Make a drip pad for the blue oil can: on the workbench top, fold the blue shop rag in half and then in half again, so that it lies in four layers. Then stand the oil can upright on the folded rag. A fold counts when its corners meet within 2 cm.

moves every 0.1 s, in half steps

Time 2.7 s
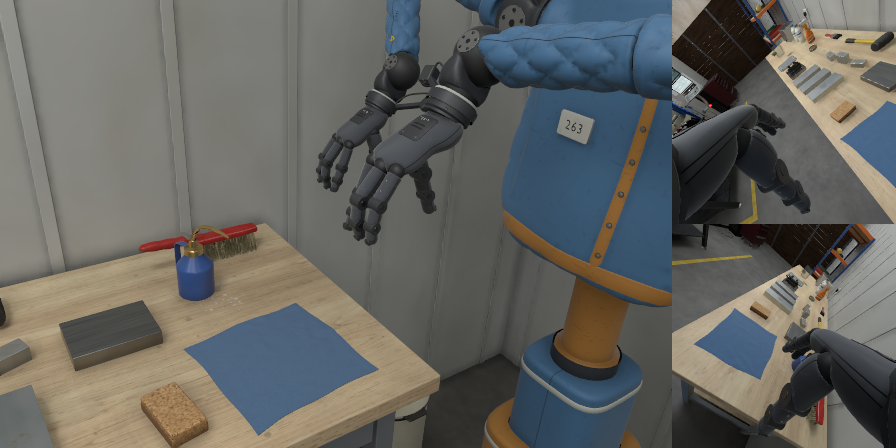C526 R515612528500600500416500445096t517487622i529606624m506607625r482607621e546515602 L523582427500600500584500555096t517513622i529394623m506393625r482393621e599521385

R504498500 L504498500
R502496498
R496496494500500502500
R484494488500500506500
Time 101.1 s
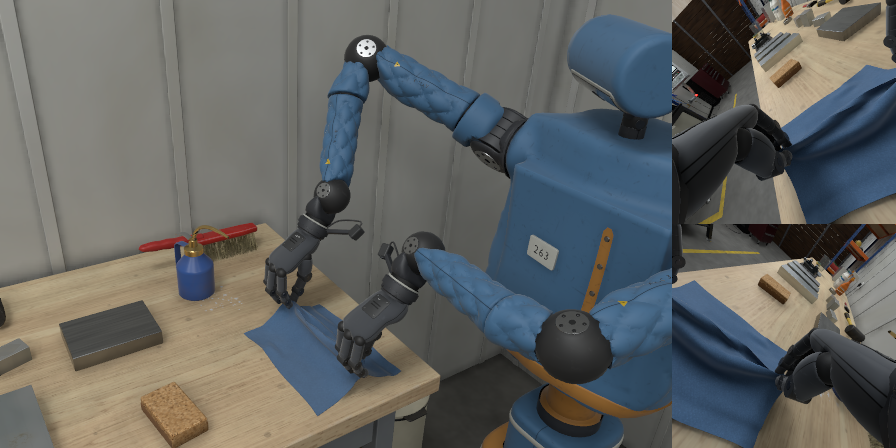C526 R485666505500600500419500441000t517543621i524556624m506556624r487553621e520562570 L517667461498600503582500558000t517456620i525442624m506443623r487445621e583617408

R510426504504500496500t502512495m500496498r500499500e531412465 L508424504504500494500e488452494
R514422506506500492500i499490496e542398445 L512420508506500492500e486432494
R516426508508500490500e546406441 L516428508506500492500t501490497r500501500e488428496
R516446508506500490500e538430447 L518448509506500492500e492446498
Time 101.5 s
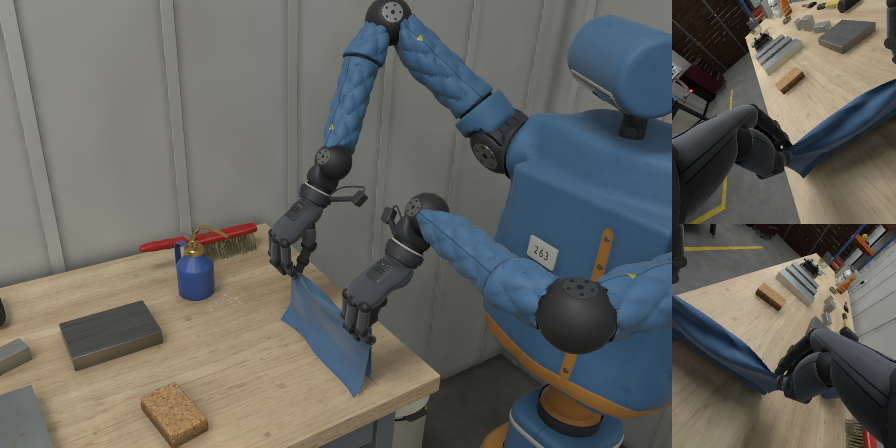C526 R488651507506600504420507441000t517543621i524556624m506556623r487552621e530542562 L519651463503600507581493558000t517455621i525442624m506443623r487446621e580604406

R514464508506500492500e525454459 L514464508506500492500t501490496i499510497m500503499e496464500
R512472508506500492500e521470475 L512472508506500492500m500504499r500501500e498472500
R512472508506500494500e520480491 L514472508504500492500i499511496e498472500
R516472508506500494500e518484503 L516472508504500492500t502489495r500501500e498472500
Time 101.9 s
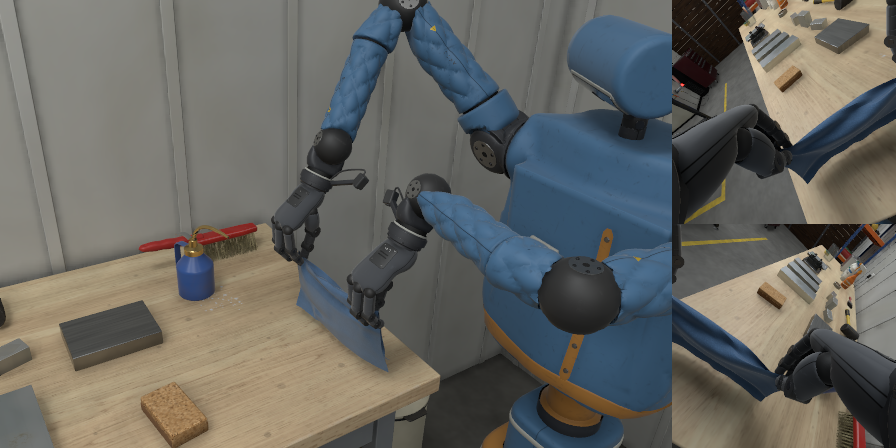C526 R490645509511599508420514442000t517543621i524556624m506556623r487552621e536535558 L522645465509599511581486557000t517456621i524442624m506444624r487447621e579596406

R524470513508500490500e518488517 L524470513506500490500i499511496m500504498e500470500
R532470517508500486500 L530468517510500488500e500466500
R537472519510500484500 L533470521510500486500e502464498
R545480527511500482500e510532570 L541480529510500484500e500464504
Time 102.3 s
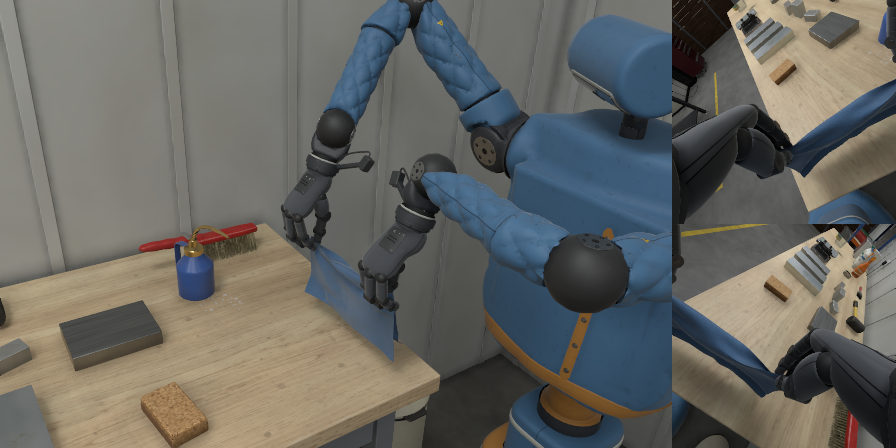C526 R497639514521597515422526443000t517543621i524556624m506556623r487552621e540534566 L529639470518597518579474556000t517456621i524442624m506444624r487447621e580589406

R555490534513498482500e508540576 L553490536513500482500e500476504
R561500540513498482500e508536564 L559498538513500482500e500496504
R559502540510500484500e513518540 L559502538510500486500
R559506538508502488500e519504525 L559506536508500488500e498502508
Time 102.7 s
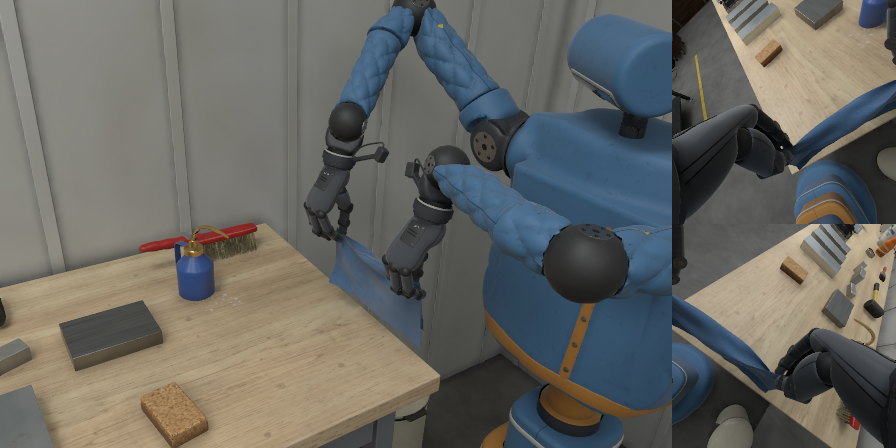C526 R510639523533592523426540446000t517543621i524556624m506556623r487552621e544541580 L541639479529592526575461553000t517456621i524442624m506444624r487447621e579586407

R559510536508500492500 L559510536506500490500e496504512
R549520529506500494500 L549520531504500494500e496510512
R535530523 L537530523e496514512
R522538515 L524538513e498520504
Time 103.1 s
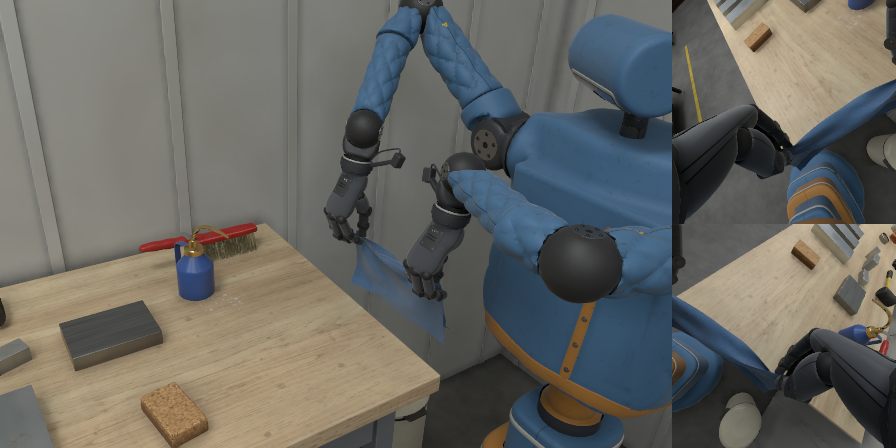C526 R519645529536590526427544447000t517543621i524556624m506556623r487552621e547540583 L551645485533590529574457552000t517456621i524442624m506444624r487447621e579588409

R514542506 L514544506e498528502
R508538502 L508538502e498530504
R506530500 L504530500e500532500
R504520500 L504522500e500530502
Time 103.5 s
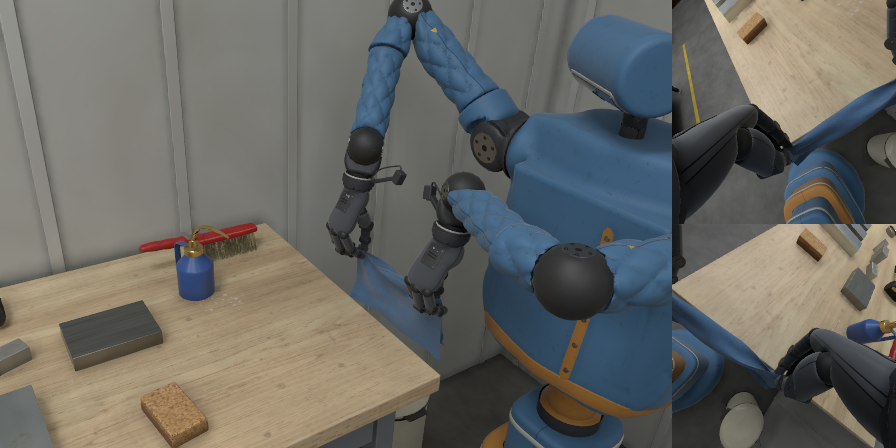C526 R520653530536590526428544447000t517543621i524556624m506556623r487552621e542542581 L552653485533590529573457552000t517456621i524442624m506444624r487447621e578594410

R504516500 L504516500e500526502
R504510498 L504508498e500518502
L502502498e500506502
Le500502502
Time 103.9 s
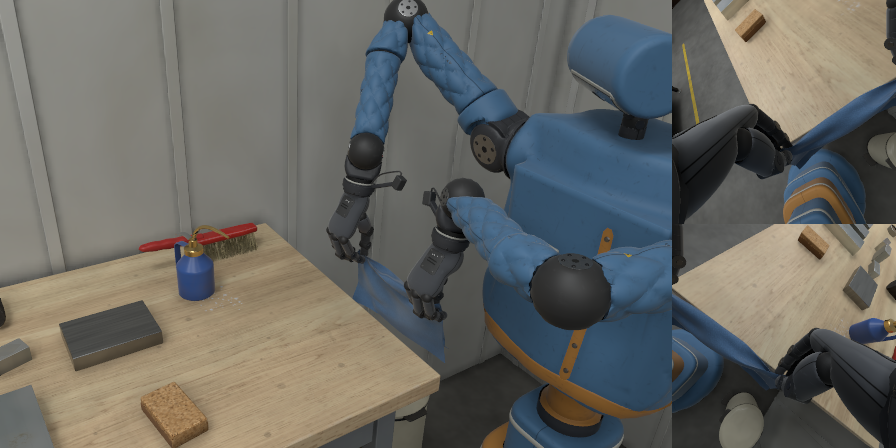C526 R520655529536590526427544447000t517543621i524556624m506556623r487552621e540544580 L552656485533590529573457552000t517456621i524442624m506444624r487447621e578598410

R502496500
hold
hold
hold
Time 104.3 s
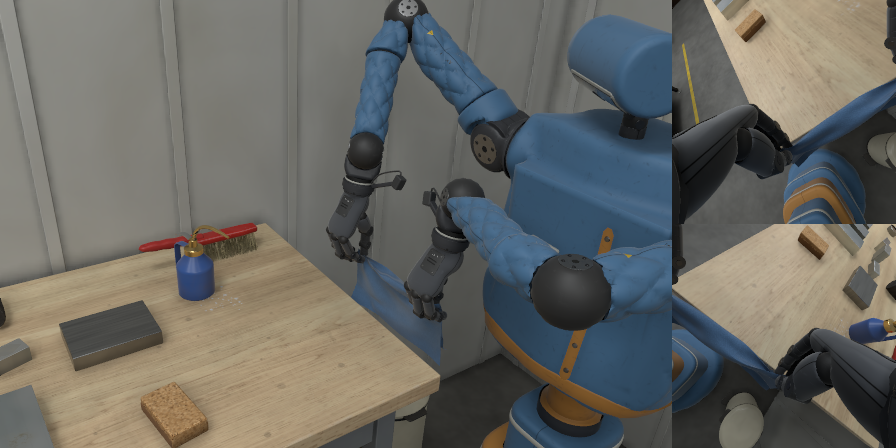C526 R520655530536590526427544447000t517543621i524556624m506556623r487552621e540544580 L552656485533590529573457552000t517456621i524442624m506444624r487447621e578598410

hold
hold
L502498500
hold
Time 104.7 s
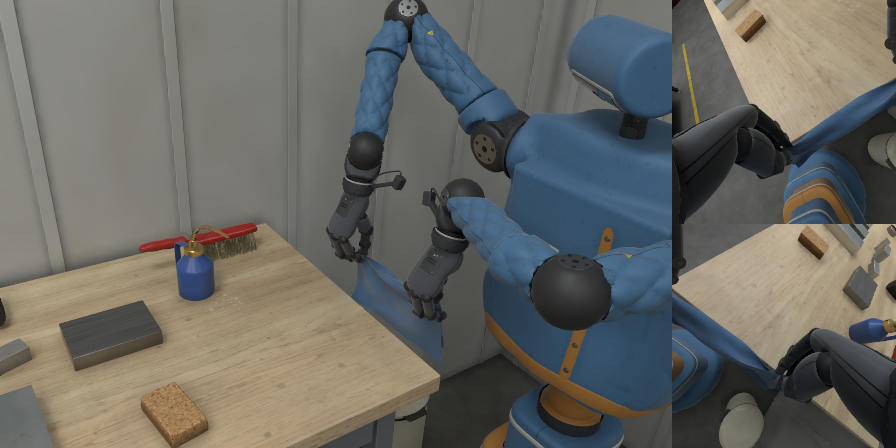C526 R520655530536590526427544447000t517543621i524556624m506556623r487552621e540544580 L552656485533590529573457552000t517456621i524442624m506444624r487447621e578598410

hold
hold
hold
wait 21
R492506492 L492502490
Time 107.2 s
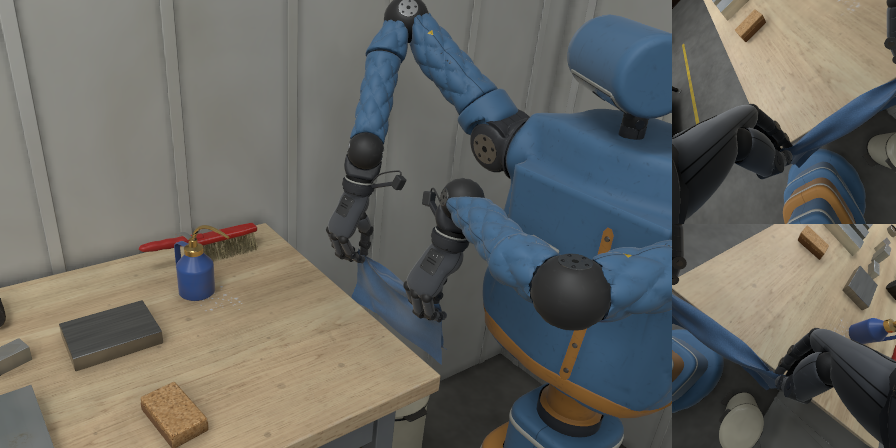C526 R520655530536590526427544447000t517543621i524556624m506556623r487552621e540544580 L552656485533590529573457552000t517456621i524442624m506444624r487447621e578598410

R481514481498498502500 L481510481498502502500
R469518475 L469516475e504518490
R461520471 L461520471e506534490
R457524465 L455522465e508534488
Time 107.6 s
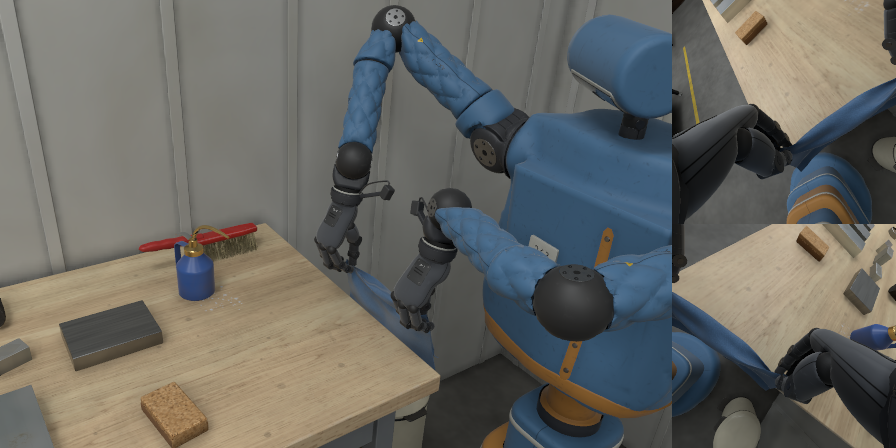C526 R513659524535590525428543446000t517543621i524556624m506556623r487552621e532549577 L544659480533590527574458552000t517456621i524442624m506444624r487447621e579602408

R453524463 L453524463
R451522463 L453522463
R451520465 L451522463
R451518463 L449520462
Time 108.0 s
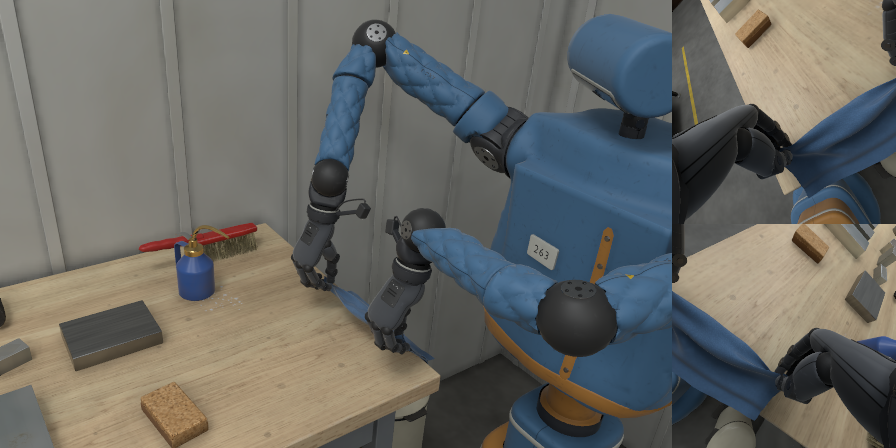C526 R502665516535590526428544446000t517543621i524556624m506556623r487552621e523555568 L533665472533590527574457552000t517456621i524442624m506444624r487447621e580605406

R449516460 L449518462
R449516460 L449516462
R449514462 L449514460
R451510463 L451512463
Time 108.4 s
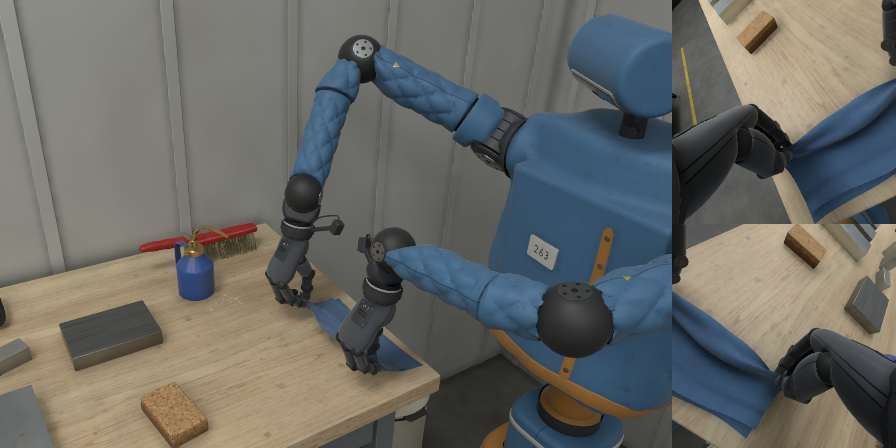C526 R489670507535590526428544446000t517543621i524556624m506556623r487552621e516562559 L521669463533590527574457552000t517456621i524442624m506444624r487447621e580606408

R453508463 L453510463
R453508463 L453508465
R455506467 L455506467
R465504473 L465504473
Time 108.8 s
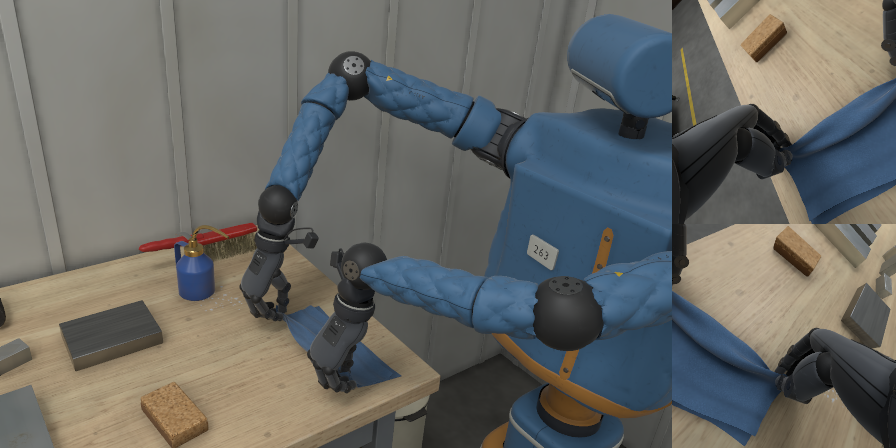C526 R478672499535590525428543446000t517543621i524556624m506556623r487552621e512568551 L509672455533590528574457552000t517456621i524442624m506444624r487447621e579607412

R475502479 L475502479
R480500483 L482500485
R486500488 L488500488
R494498494 L494500492500500502500
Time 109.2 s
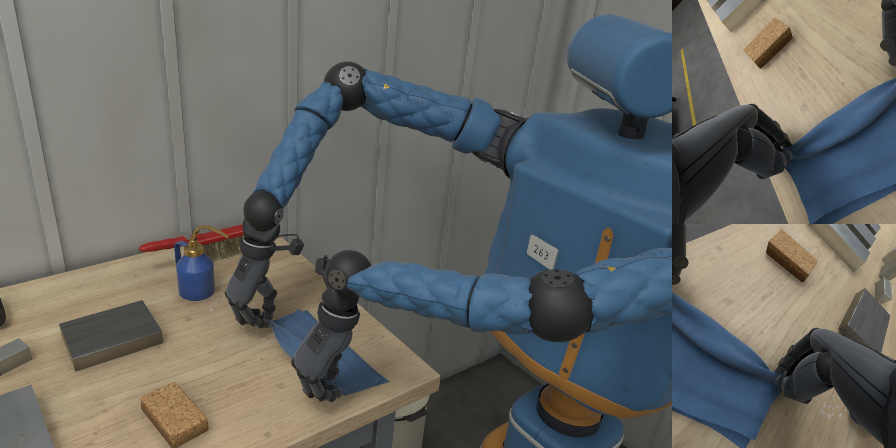C526 R473673495535590525428543446000t517543621i524556624m506556623r487552621e510571547 L504673452533590528574457552000t517456621i524442624m506444624r487447621e578607417

hold
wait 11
L504496500
hold
hold
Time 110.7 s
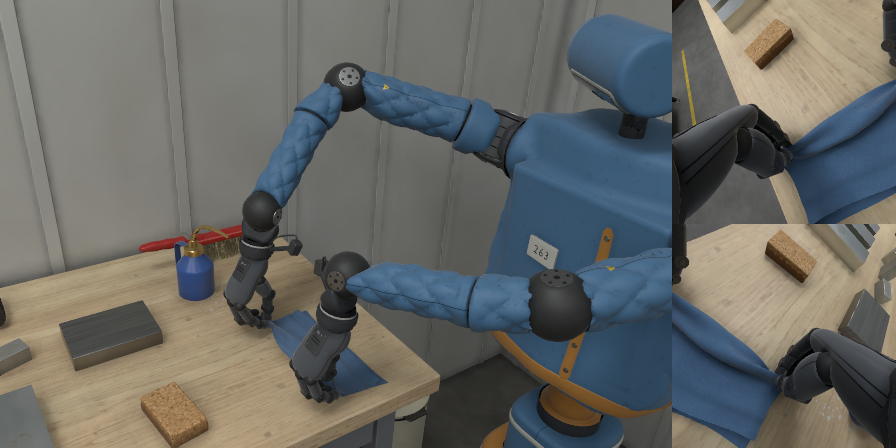C526 R472673495535590525428543446000t517543621i524556624m506556623r487552621e510572547 L504673451532591527574458552000t517456621i524442624m506444624r487447621e578607417

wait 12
Rt502509496i499493497m500498499r500502500 Lt501492497i499508497m500502499r500498500
Rt501497500i500502499m500504500r499509501 Lt500504500i500500499m500495500r499492501
Rt500485502i501510500m500511501r499510500 Lt500516502i501491500m500489500r499491500
Rt500482503i501513501m500512501r499513500 Lt500519503i501489501m500488501r499487500
Rt500485502 Lt499516502i501489501r499489500
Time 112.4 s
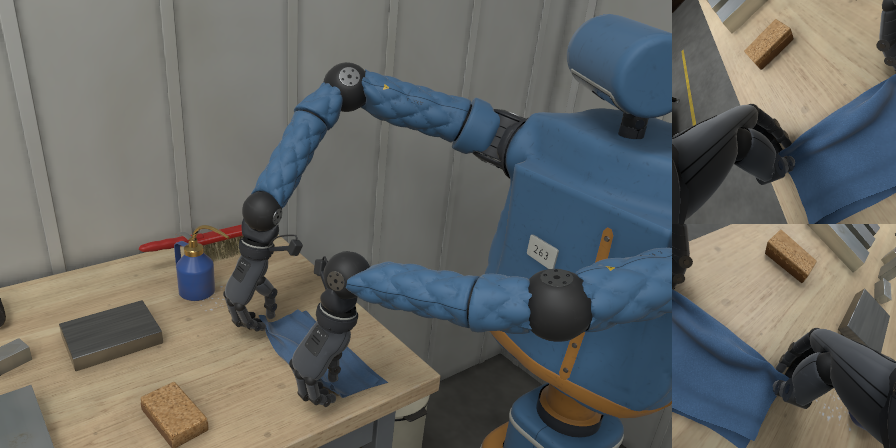C526 R472673495535590525428543446018t517531623i525565624m506566624r486563621e510572547 L504673451532591527574458552017t517468623i525435624m506434624r486438621e578607417

Rr499507500 Lt499508501i500495500
Rt500498500i500501500 Lt500503500r500497500
hold
R494496494 L498496494
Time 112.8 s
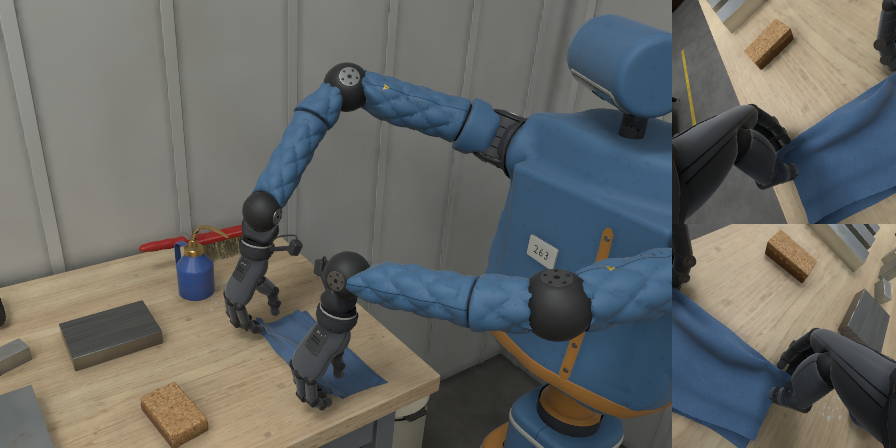C526 R472673495535590525428543446029t517524624i526569625m506569624r485570621e510572547 L504673451532591527574458552028t517476623i526430625m506431625r485430621e578607417

R482496487 L486494486m500499500
R478482483498502504500t500498500i500502500m500503500r500502500 L481482481498498504500t500502500i500498500m500497500r500498500
R478462483496502508500t500499500i500501500m500501500r500500501 L481462481496498508500t500501500i500499500m500499500r500499500
R494454494492500514500t500494500i501505500m500505500r500505500 L494452494492500512500t500506500i501494500m500494500r499494500
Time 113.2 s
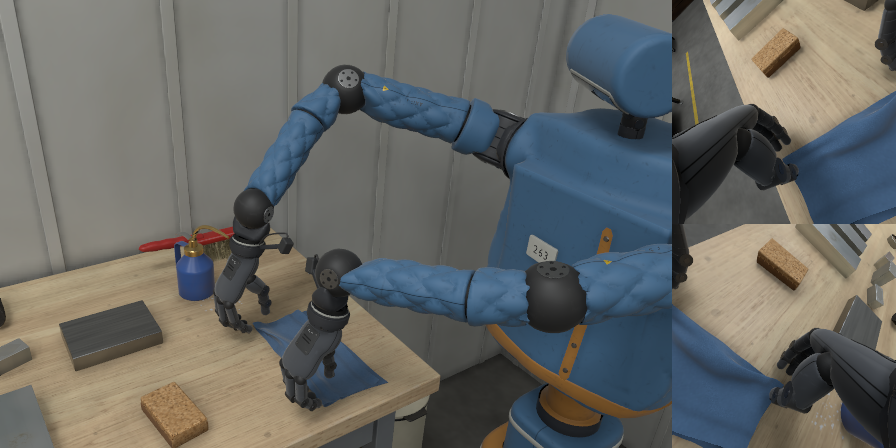C526 R467669492533592523426540446031t517523624i526570625m506571624r485571621e510572545 L499669448530592526575461553031t517477623i526429625m506429625r485429621e577605419

R518460513487500518500i501505500m500505500r500505500e519454531 L520460511488500516500
R543472529487500518500t500495500e525456549 L547474527487500518500t500505500m500495500e510492448
R563486542492500514500t500496500i500504500m500504500r500504500e526470565 L565486540492500514500t500503500i500497500m500497500r500497500e513514456
R573500542494500510500e524480557 L569498550494500510500t500502500e509520478
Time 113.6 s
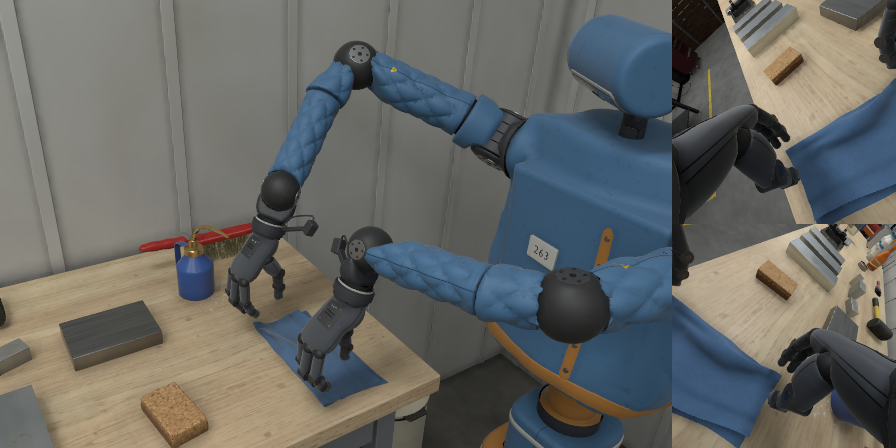C526 R475664497521597515422526443042t517518624i526576625m506576624r485576621e515562556 L507663453518597518579475556042t517482623i526424625m506423625r485424621e579603408

R571512536496500508500e519492547 L562512552494500506500i500499500e504522498
R563518526496500506500e511510540 L549520545496498504500e502532512
R554524514 L537526541496498502500e501536520
R542524507500500502500 L527524533
